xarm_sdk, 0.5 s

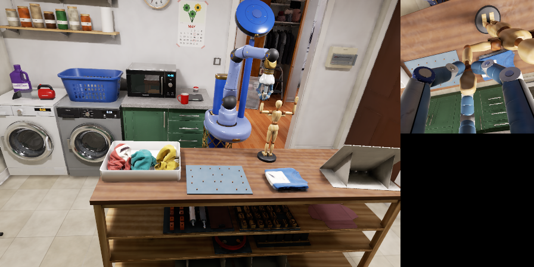R 377 116 432, -2 0 -100, 74 67 -2, 10, tips 0 -12 146, 12 8 146, -11 7 145. Base. Camera 1718 -512 860, -88 17 -44, 15 99 7
arm.set_servo_cartesian([377.2, 116.0, 431.9, -179.0, -0.8, 132.0])
arm.set_gripper_position(61)
arm.move_thumb(0.0, -12.4, 145.8)
arm.move_index(12.0, 7.9, 145.7)
arm.move_middle(-10.7, 6.5, 145.4)
base.move(0.0, 0.0, 0.0)

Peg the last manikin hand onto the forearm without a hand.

arm.set_servo_cartesian([377.5, 113.4, 428.0, -179.0, -0.9, 132.0])
arm.set_gripper_position(0)
arm.move_thumb(0.0, -6.8, 143.3)
arm.move_index(3.3, 4.0, 141.7)
arm.move_middle(-3.0, 2.4, 142.0)
base.move(0.2, 0.0, 0.0)
